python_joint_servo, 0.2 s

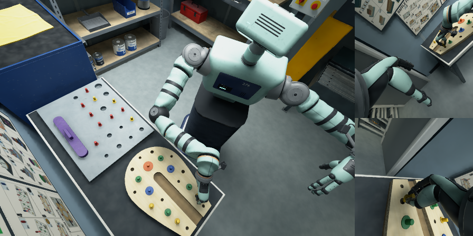R joints 72 25 -50 89 61 -96 79, 595 12 69, 0 0 -100, 96 28 -1, 4, tips 13 30 104, 18 49 105, 4 45 105. L joints 50 79 8 119 130 -118 61, 459 306 322, 0 0 -100, -91 42 0, 81, tips 13 10 103, 18 -89 104, 3 -90 105. Torso joints 155. Base. Camera 743 -134 794, -54 -8 -84, -34 93 13
right.servo_j([1.248, 0.431, -0.872, 1.558, 1.060, -1.670, 1.371])
right.gripper.move(0.004)
right.move_thumb(0.013, 0.030, 0.104)
right.move_index(0.018, 0.049, 0.105)
right.move_middle(0.004, 0.045, 0.105)
left.servo_j([0.877, 1.385, 0.143, 2.084, 2.277, -2.057, 1.071])
left.gripper.move(0.081)
left.move_thumb(0.013, 0.010, 0.103)
left.move_index(0.018, -0.089, 0.104)
left.move_middle(0.003, -0.090, 0.105)
torso.move(0.155)
base.move(0.000, 0.000, 0.000)

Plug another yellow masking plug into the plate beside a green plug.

right.servo_j([1.247, 0.430, -0.872, 1.556, 1.057, -1.665, 1.370])
right.gripper.move(0.000)
right.move_thumb(0.013, 0.036, 0.103)
right.move_index(0.017, 0.045, 0.103)
right.move_middle(0.003, 0.043, 0.104)
